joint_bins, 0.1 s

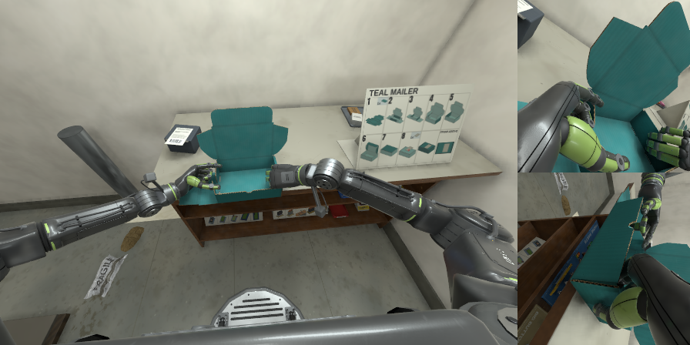R joints 47 48 -63 114 52 -44 -44, 492 -103 850, 65 -1 -76, -2 100 -3, 4, tips 13 37 124, 21 56 125, 5 56 125, -13 60 121, -27 40 100. L joints 57 57 -92 97 47 20 101, 498 111 884, 1 -98 -18, -100 -1 -1, 55, tips 20 1 125, 17 -96 126, 6 -44 73, -10 -40 65, -21 -40 58. Torso joints 385. Base. Head -4 49. Camera 95 -6 1351, 66 -5 -75, -7 -100 0

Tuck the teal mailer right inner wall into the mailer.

128 128 128 128 128 128 128 0 128 128 128 128 128 128 128 128 128 128 128 128 128 130 129 128 128 128 128 128 128 128 153 128 128 128 128 128 128 128 128 128 128 128 128 128 128 128 128 128 128 128 128 128
